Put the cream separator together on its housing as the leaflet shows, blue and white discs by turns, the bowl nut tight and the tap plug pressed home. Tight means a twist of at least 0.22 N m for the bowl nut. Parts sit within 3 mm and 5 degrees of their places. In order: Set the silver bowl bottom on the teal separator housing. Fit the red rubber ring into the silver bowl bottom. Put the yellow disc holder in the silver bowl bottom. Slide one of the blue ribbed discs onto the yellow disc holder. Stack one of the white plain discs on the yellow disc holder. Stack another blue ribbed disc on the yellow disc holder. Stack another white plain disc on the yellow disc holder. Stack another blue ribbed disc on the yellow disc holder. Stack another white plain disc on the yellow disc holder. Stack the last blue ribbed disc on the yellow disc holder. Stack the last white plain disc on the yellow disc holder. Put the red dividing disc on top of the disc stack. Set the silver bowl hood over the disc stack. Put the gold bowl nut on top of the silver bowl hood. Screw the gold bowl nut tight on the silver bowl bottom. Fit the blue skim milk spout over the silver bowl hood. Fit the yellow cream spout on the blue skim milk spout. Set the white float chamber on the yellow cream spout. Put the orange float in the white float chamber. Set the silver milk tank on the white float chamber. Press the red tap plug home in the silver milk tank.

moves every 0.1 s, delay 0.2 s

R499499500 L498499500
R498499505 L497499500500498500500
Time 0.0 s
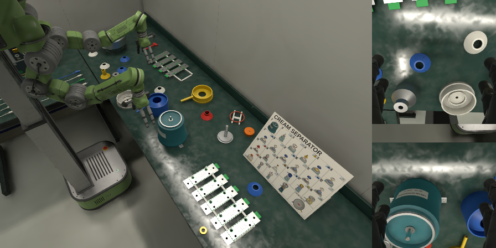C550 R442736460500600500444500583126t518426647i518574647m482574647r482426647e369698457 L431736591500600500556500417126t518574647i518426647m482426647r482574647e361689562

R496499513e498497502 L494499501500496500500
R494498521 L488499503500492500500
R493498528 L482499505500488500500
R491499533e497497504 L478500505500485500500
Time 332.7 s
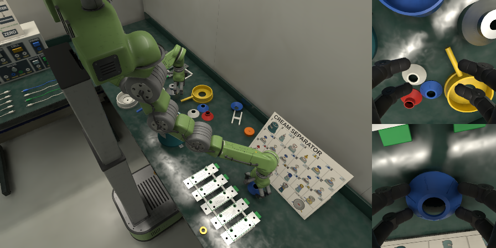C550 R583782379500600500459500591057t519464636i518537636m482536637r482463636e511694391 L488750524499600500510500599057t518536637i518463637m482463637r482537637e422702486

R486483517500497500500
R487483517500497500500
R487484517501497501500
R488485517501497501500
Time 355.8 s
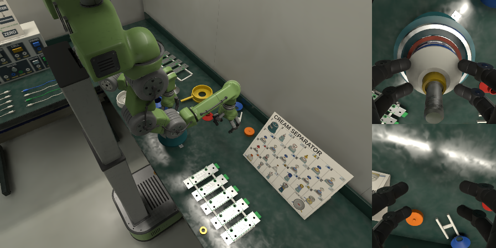C550 R549746447500600500425500566064t519460641i518540641m482539641r482460641e484693408 L477740464499600500535500594056t518536636i518464637m482464637r482536637e405695483

L499501500
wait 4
L498501499
hold
L499501499
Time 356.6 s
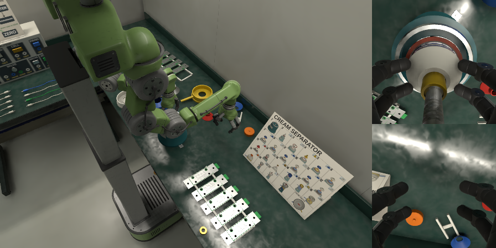C550 R549746448500600500425500566064t519460641i518540641m482539641r482460641e484693408 L477742464500600500535500594056t518536636i518464637m482464637r482536637e404696484

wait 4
Lt500497499i500505499m500504499r500496499
Lt500501500i500501500m500501500r500499500
Lt500501501i500499501m500499501r500501501
Lt500502503i500498503m500498503r500502503
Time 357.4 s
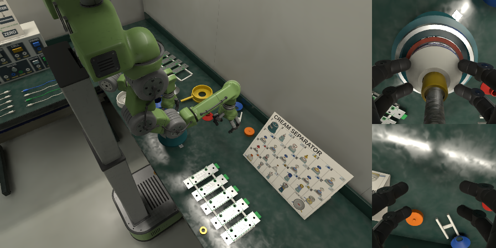C550 R549746448500600500425500566064t519460641i518540641m482539641r482460641e484693408 L477742464500600500535500594056t518536636i518464637m482464637r482536637e404696484

Lt500501503i500497504m500497504r500503504
hold
Lt500500501
hold
L499498500
L499495500t500501501m500501500
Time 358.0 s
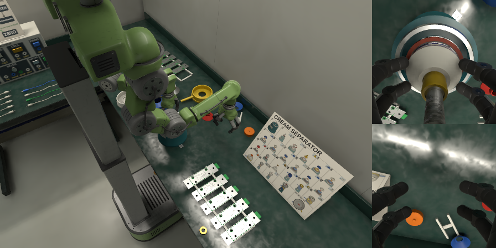C550 R549746447500600500425500566064t519460641i518540641m482539641r482460641e484693408 L477742464500600500535500594062t518538640i518460641m482461641r482539641e404696484

L499492500r500499500
L499491499
L499493499m500499500r500500499
hold
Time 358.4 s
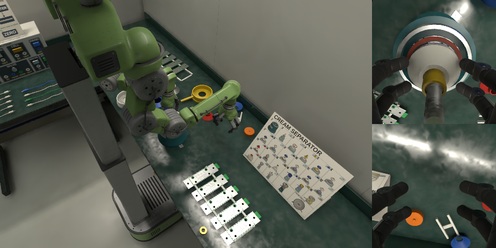C550 R549746448500600500425500566064t519460641i518540641m482539641r482460641e484693408 L477740464500600500535500594063t518539641i518461641m482461641r482539641e404695484

L499499500r500501500
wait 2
R499502500e501506500 L499493500t500497498i500501500m500501500r500499500e503501499
L499484500t500496499i500506499m500506499r500494499
L499476499t500499498i500502497m500502497r500498497
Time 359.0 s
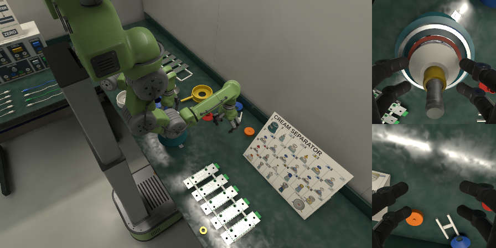C550 R549746447500600500425500566064t519460641i518540641m482539641r482460641e484693408 L477739464500600500535500594063t518539641i518461641m482461641r482540641e405695483

L499472498t500500501i500501500m500501500r500499500
L499471498t500497500i500504500m500504500r500496500e503478499
L500473499t500500499i500499500m500499500r500501500
L504478506500503500500t500499499i500503498m500503498r500497498
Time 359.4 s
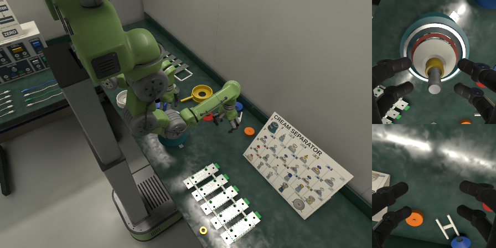C550 R549747448500600500425500566064t519460641i518540641m482539641r482460641e484694408 L477730464500600500535500594057t518537639i518464639m482464639r482536639e406692483

L510485515500507500500t500497499i500506497m500506497r500494497
L516492524501511500500t500501499i500497500m500497500r500502500
L520497528501513500500t500499499i500501500m500500499r500499500
L521501530501514500500t500503499i500495499m500495499r500505499
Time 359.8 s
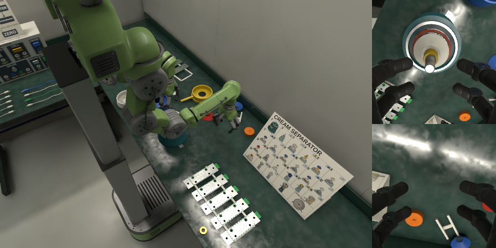C550 R549747448500600500425500566064t519460641i518540641m482539641r482460641e484694408 L479721467500600499540501592051t518535639i518467638m482467638r482533638e408684482

L521503531501515500500
L522507530501515499500i500497499r500503499
L523512529500515499500m500499500
L524517527500515499500
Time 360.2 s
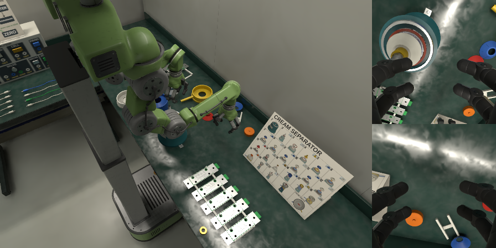C550 R549747448500600500425500566064t519460641i518540641m482539641r482460641e484694408 L488721479499600500557501582056t518536637i518464637m482464637r482535637e415681481

L523520526501515499500
L522523524501514499500
L521526523501514499500
L521528523500514499500
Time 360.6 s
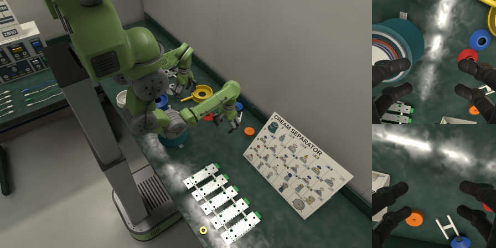C550 R549747448500600500425500566064t519460641i518540641m482539641r482460641e484694408 L497728491499600500573501568057t518537637i518463637m482463637r482537637e424683482

L521528523500514498500
L522527523501514498500
L522527522501514499500
L521528521501514499500
